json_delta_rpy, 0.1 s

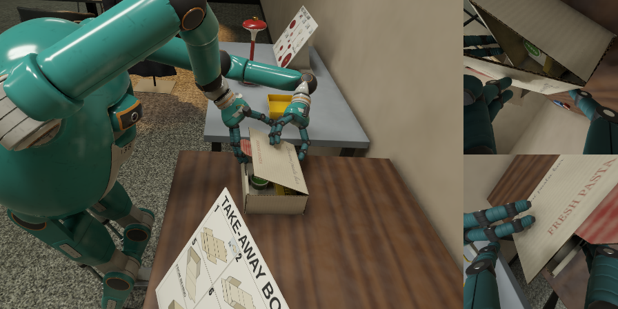R 498 70 114, 64 -11 -76, -60 -70 -40, 126, tips 0 -75 146, 12 73 147, -12 76 146. L 590 57 105, -26 -83 -49, 82 9 -57, 90, tips 0 54 146, 12 -53 146, -12 -53 147. Base. Camera 418 -649 637, 1 78 -63, 100 3 5

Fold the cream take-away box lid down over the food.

{"right": {"middle": {"middle_x": 0.0, "middle_y": -1.8, "middle_z": 0.6}}, "left": {"position": {"x": 0.2, "y": -0.2, "z": 0.4}, "grip": 0.71}}
